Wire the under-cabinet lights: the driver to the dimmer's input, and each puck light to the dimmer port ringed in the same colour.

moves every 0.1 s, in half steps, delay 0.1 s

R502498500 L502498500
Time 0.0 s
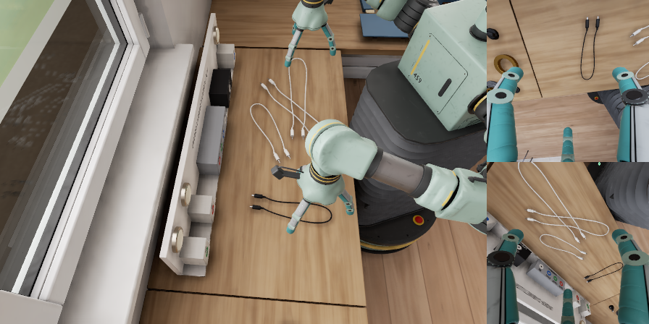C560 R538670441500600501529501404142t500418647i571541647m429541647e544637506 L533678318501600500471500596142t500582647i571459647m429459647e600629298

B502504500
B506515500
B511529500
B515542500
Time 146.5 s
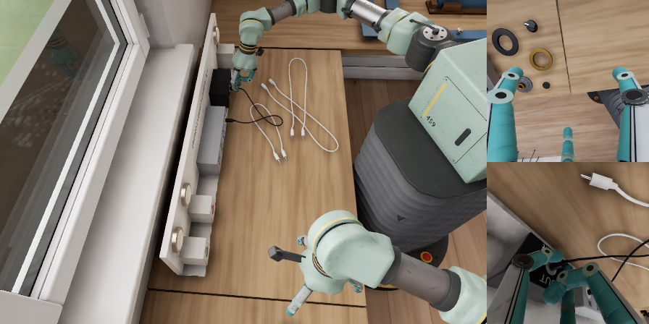C560 R486732464480596480536488408022t500484643i482490595m483510647e565664497 L530678277501600500471501596142t500582647i571459647m429459647e597628256

Rt500513497m508495500
Rm508495500
Rt500506497m508493498
Rt500505497m510491496
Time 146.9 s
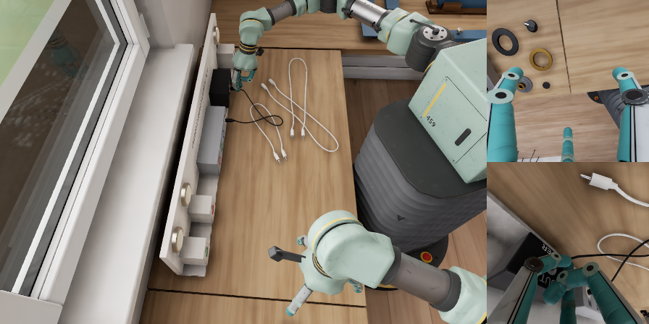C560 R486732463480596480536488408007t500498640i482490595m490507649e565664497 L530678277501600500471501596142t500582647i571459647m429459647e597628256

Rt500501499m511490493
Rt500500501m505495496
Rm503497497
Rm502498498
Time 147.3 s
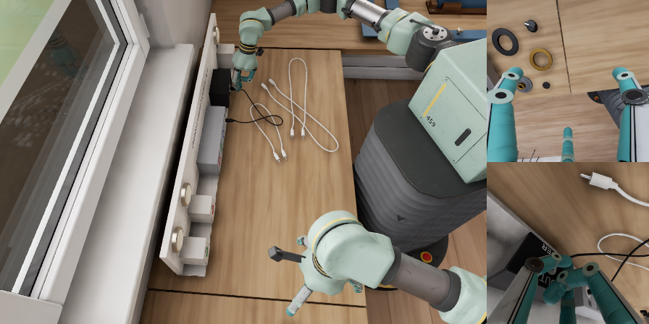C560 R486732463480596480536488408006t500498641i482490595m490506648e565664497 L530678277501600500471501596142t500582647i571459647m429459647e597628256

hold
Rm503498498
hold
R500496498
R498496498
R496496498
R494496500
R494494500
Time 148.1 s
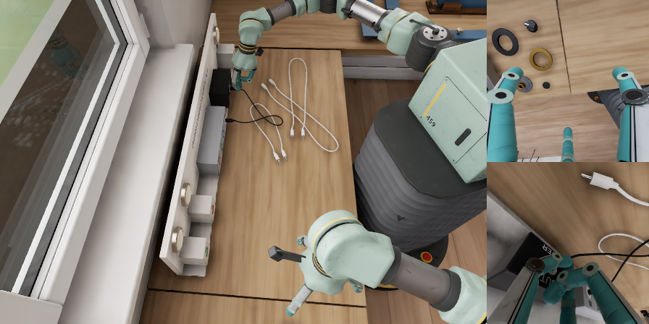C560 R486732463480596480536488408006t500499641i482490595m491507648e565664497 L530678277501600500471501596142t500582647i571459647m429459647e597628256

R494494498m503495498
R494492498m504491496
R492492498m504488495
R492492498m504485494
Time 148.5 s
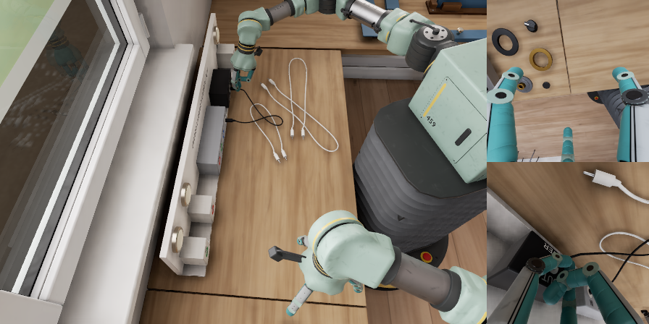C560 R485732463480596480536488408005t500498641i482490595m493508648e564664496 L530678277501600500471500596142t500582647i571459647m429459647e597628256

R492494500m505483493
Rt500501499m503491496
Rm502497498
Rm502499499
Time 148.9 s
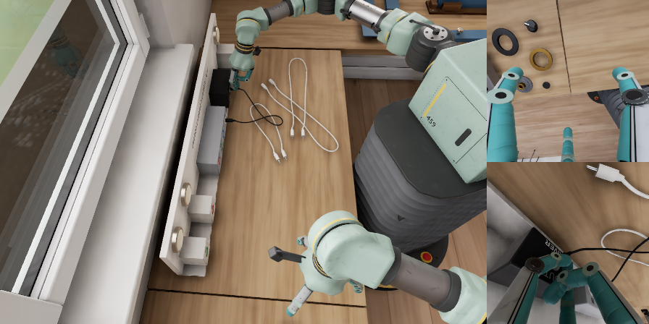C560 R483731463480596479536488408006t500497641i482490595m491505647e563664496 L530678277501600500471500596142t500582647i571459647m429459647e597629256

hold
Rm502498499
hold
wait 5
R508496498502500508500
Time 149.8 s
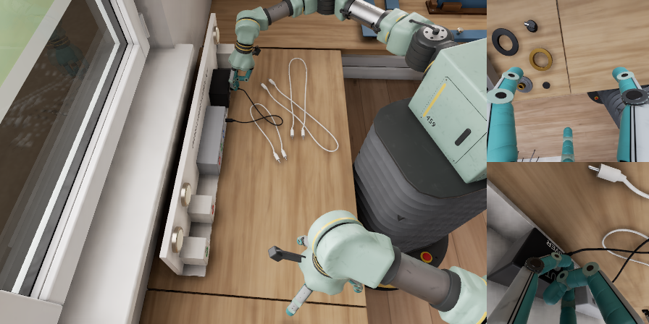C560 R483731463480596480536488408006t500497641i482490595m491506648e563664496 L530678277501600500471501596142t500582647i571459647m429459647e597628256

R514498500504500516500
R520498500504498522500
R524498502504498524500
R524498502504498524500m503496498
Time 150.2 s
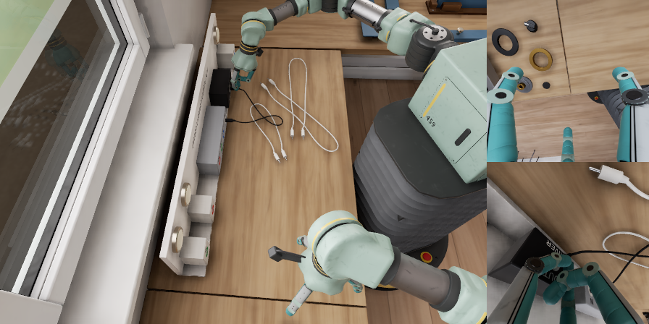C560 R485732463472594481537493408007t500497641i482490595m491506648e566664498 L530678277501600500471501596142t500582647i571459647m429459647e597628256

R522498500504498524500m505494497
R518498500m507493496
R512496498502498510500m503497498
Rm502498499
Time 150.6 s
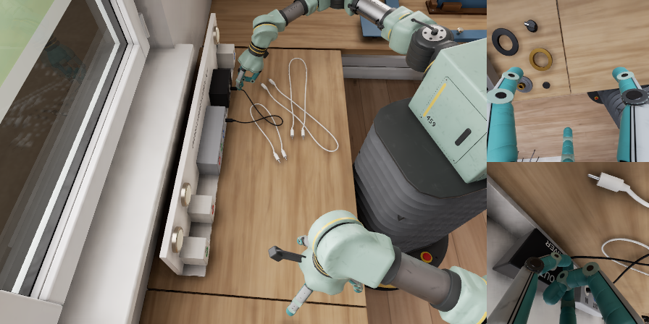C560 R487732464462591483539499408006t500497641i482490595m492505647e573664503 L530678277501600500471501596142t500582647i571459647m429459647e597628256

hold
R502496498
Rm502498499
Rt500490501m493504499
Rt500489502m493504500
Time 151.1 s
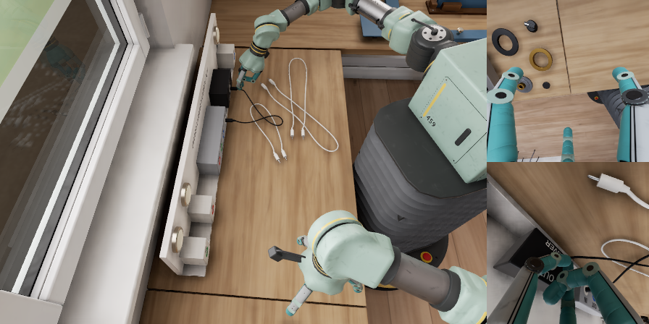C560 R488732464461590483539499408008t500495641i482490595m490506647e574664504 L530678277501600500471501596142t500582647i571459647m429459647e597629256

Rt500489501m493504499
Rt500489500m493504499
Rt500489500m492504499
Rt500489500
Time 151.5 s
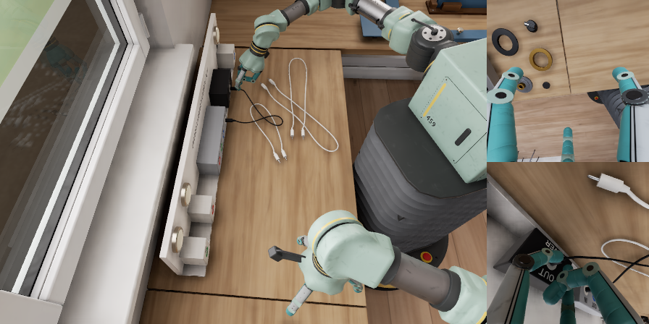C560 R488732464461590483539499408023t500481642i482490595m483510646e574664504 L530678277501600500471501596142t500582647i571459647m429459647e597629256

Rt500494499
Rt500499498
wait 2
R502502500t500500499
R502506502t500500499
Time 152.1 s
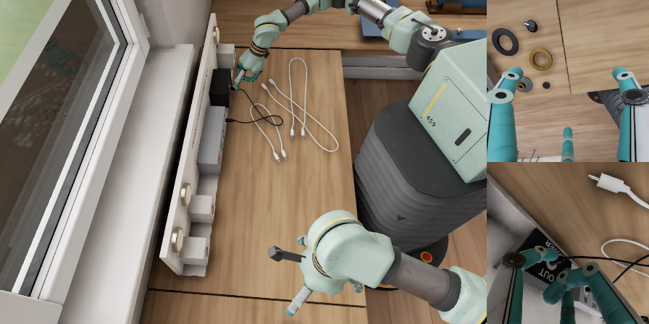C560 R488732464461590483539499408032t500475640i482490595m477513646e574664504 L530678277501600500471501596142t500582647i571459647m429459647e597629256

R502512502
R502514504
R502516504
R502514504
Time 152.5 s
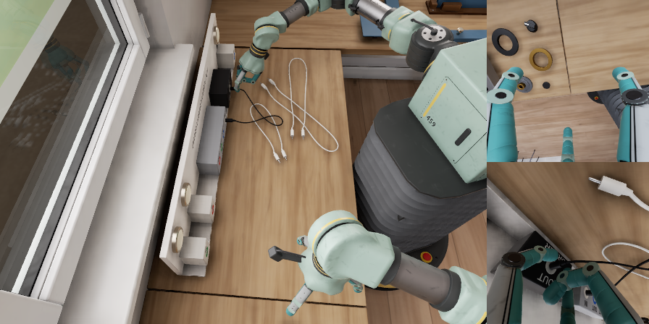C560 R488734464461590483539499408032t500475640i482490595m477513646e574664503 L530678277501600500471501596142t500582647i571459647m429459647e597629256

R502510502
hold
hold
hold
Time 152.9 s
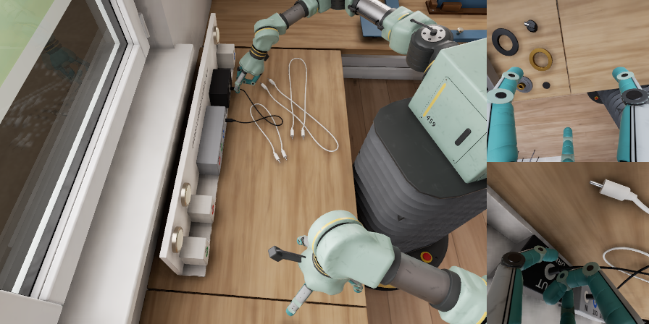C560 R487736465461590483539499408032t500475640i482490595m477513646e574665503 L530678277501600500471501596142t500582647i571459647m429459647e597629256

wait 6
R504496494
R504496490
hold
hold
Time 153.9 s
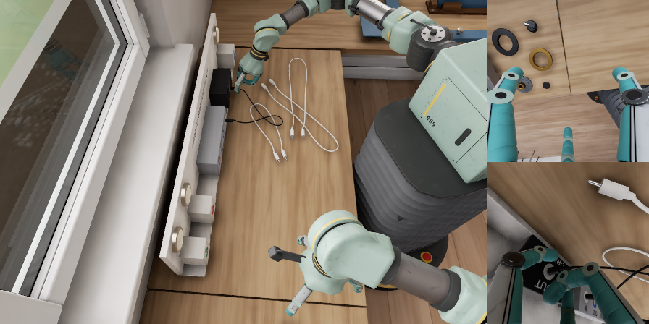C560 R488736464461590483539499408032t500475640i482490595m477513646e574665503 L530678277501600500471501596142t500582647i571459647m429459647e597629256

hold
R504496498
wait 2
Rt500511499m507496501
Rt500510503
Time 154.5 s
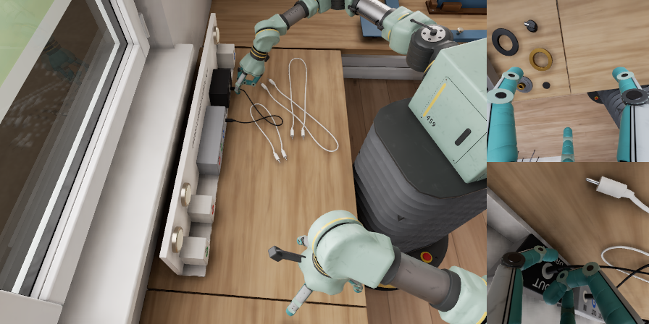C560 R488736464461590483539499408032t500475640i482490595m477513646e574665503 L530678277501600500471501596142t500582647i571459647m429459647e597629256

Rt500510503m507496501
Rt500512501m507496501
Rt500514498m508496500
Rm508495499
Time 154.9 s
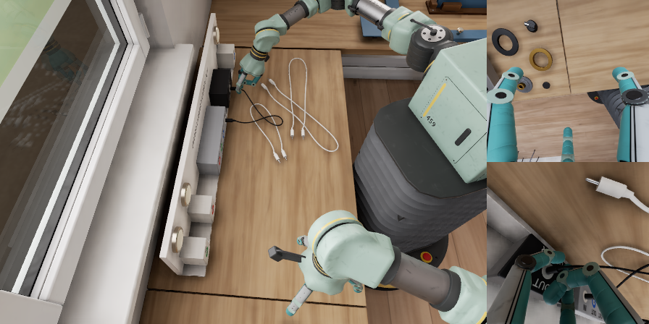C560 R488736464461590483539499408017t500488642i482490595m485509648e574665503 L530678277501600500471501596142t500582647i571459647m429459647e597629256

hold
Rt500501500
hold
hold
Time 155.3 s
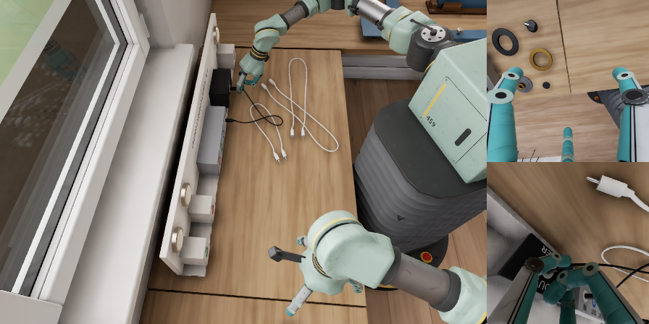C560 R488736464461590483539499408008t500497641i482490595m489506649e574665503 L530678277501600500471501596142t500582647i571459647m429459647e597629256

R498496500
R496496502m506497497
R492496502m510494494
R492496502m513492492
R490494502m514491492
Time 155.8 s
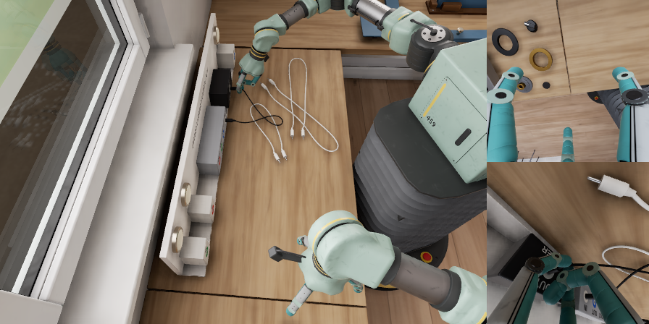C560 R487736464461591483539499408006t500498640i482490595m491506647e573665503 L530678277501600500471500596142t500582647i571459647m429459647e597628256

R490494502t500501499m512490492
R488494500t500501497m512489492
R488494500t500499498m511489493
R488492498t500499498m508490494
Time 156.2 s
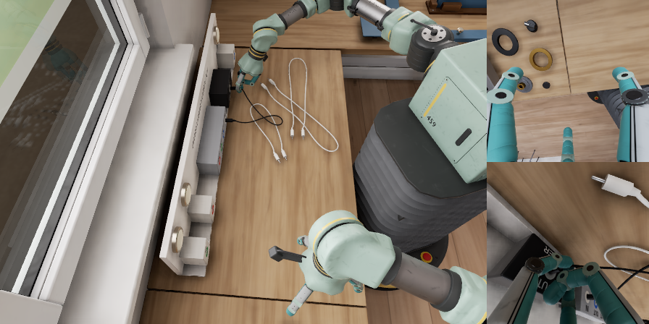C560 R486736464462591483539499408004t500499639i482490595m493506647e572665502 L530678277501600500471500596142t500582647i571459647m429459647e597629256

R486490498t500500498m502496499
R484490498t500502497m500498500
R484490498t500502499
Rt500499503m499496500
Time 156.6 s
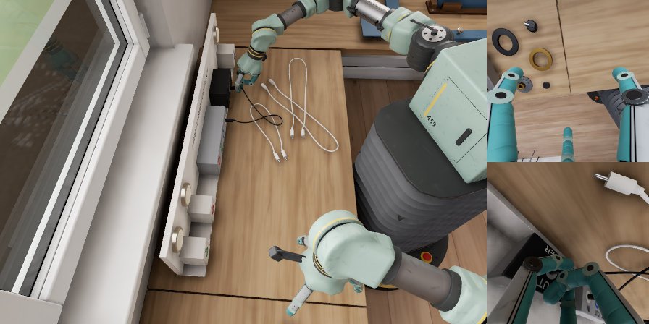C560 R485736464462591483539499408005t500503632i482490595m494506647e571665502 L530678277501600500471500596142t500582647i571459647m429459647e597629256

Rt500496507m498494500
Rt500491510m498491499
Rt500486512m498488498
Rt500482513m499486496
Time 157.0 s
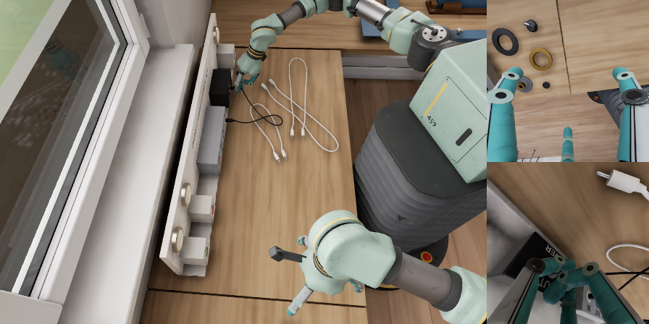C560 R485736464462591483539499408007t500505634i482490595m493507648e571665502 L530678277501600500471500596142t500582647i571459647m429459647e597629256

hold
Rt500503499m500497498
Rt500509495m495498501
Rm490497503
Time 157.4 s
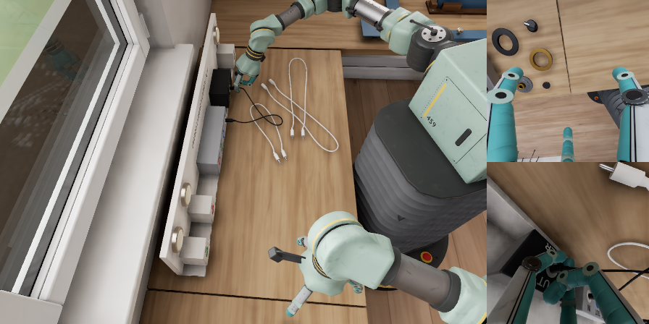C560 R484736464462591483540499408006t500493644i482490595m498506644e571666501 L530678277501600500471500596142t500582647i571459647m429459647e597629256

Rm485493504
Rm484494505
Rt500503498m484494505
Rm484493504
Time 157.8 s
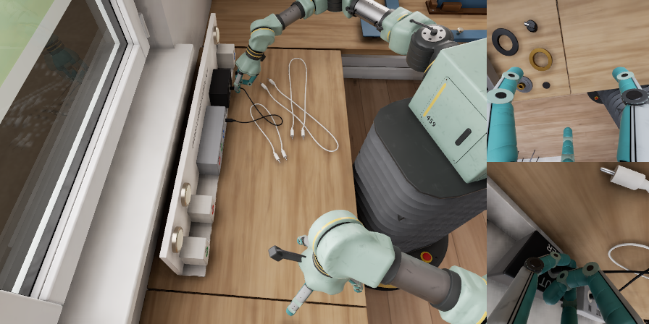C560 R485736464462591483539499408007t500496642i482490595m495508647e571666501 L530678277501600500471501596142t500582647i571459647m429459647e597628256

Rm486492503
Rm489491501
Rm491490500
R498496500m492489498
R502496498m494489498
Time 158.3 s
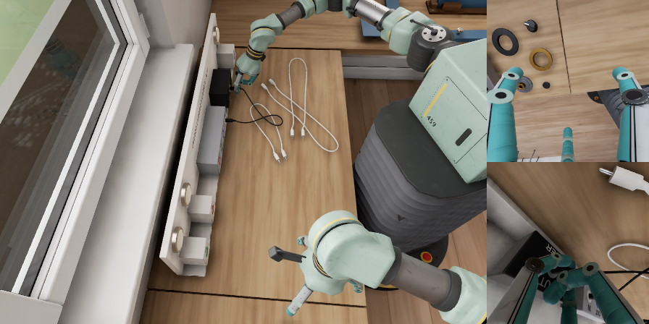C560 R485736464462591483540499408006t500497641i482490595m494508648e571666501 L530678277501600500471500596142t500582647i571459647m429459647e597629256

R506498498m494488498
R510498500t500501499m496488498
R512498500m497487499
R512496498m499486499
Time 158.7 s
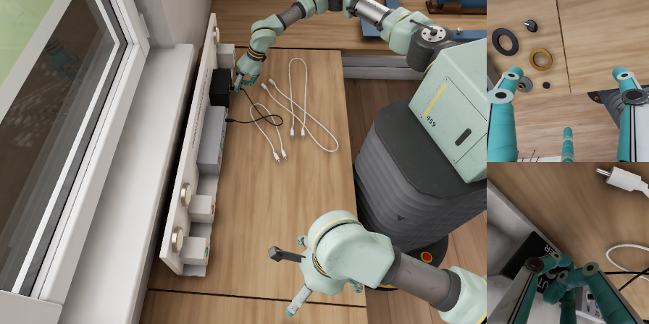C560 R486736464461591483540499408006t500496641i482490595m491505646e572665502 L530678277501600500471501596142t500582647i571459647m429459647e597629256

R514496498m502487498
R514496498m505489497
R514496498m509494495
R514496498t500502499m513500494
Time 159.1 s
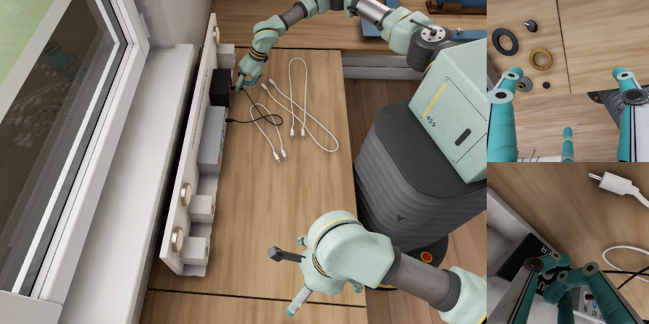C560 R487737463461591483540499408008t500496641i482490595m488499649e573665503 L530678277501600500471501596142t500582647i571459647m429459647e597628256

Rm513507495
Rm509505496
Rm505503498
Rm504501498
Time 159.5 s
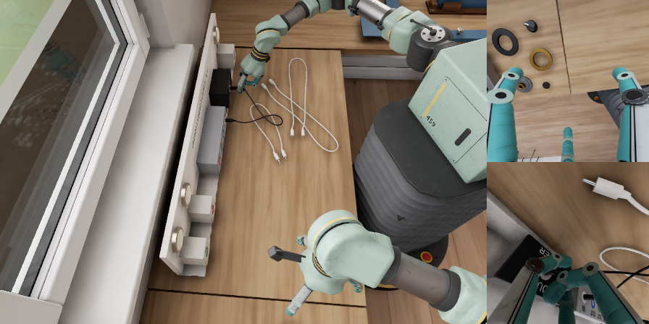C560 R489736463461591483539499408005t500499640i482490595m489503648e574665503 L530678277501600500471501596142t500582647i571459647m429459647e597628256

hold
hold
Rt500489502m494507500
hold
Rt500489501m494506499
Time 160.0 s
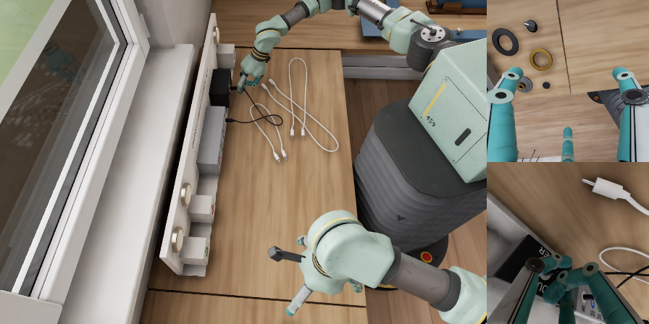C560 R489737463461591483539499408008t500497640i482490595m488505647e574665503 L530678277501600500471501596142t500582647i571459647m429459647e597629256

Rt500489501m493504499
Rt500489500
Rt500489500m496502500
Rt500493499
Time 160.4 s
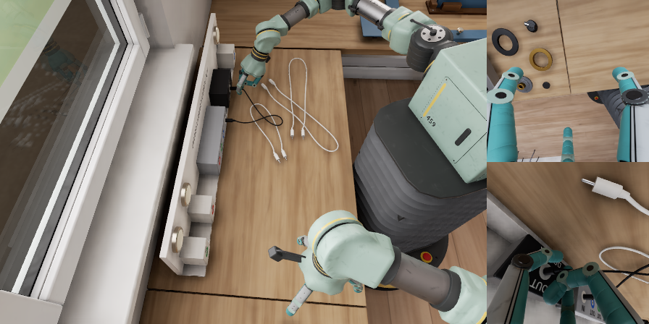C560 R489736463461590483539499408025t500481642i482490595m480511646e574665503 L530678277501600500471501596142t500582647i571459647m429459647e597629256

Rt500497498
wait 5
Rt500501500
hold
R504494500
R504486500
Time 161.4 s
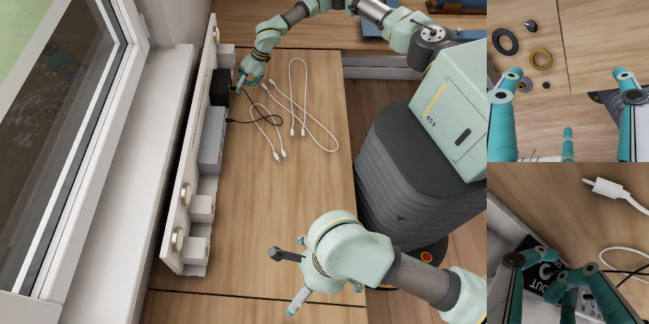C560 R489736463461590483539499408030t500476640i482490595m479512647e574665503 L530678277501600500471501596142t500582647i571459647m429459647e597629256

R504476500
R508462502
R514452506500504500500
R524448514500512500500
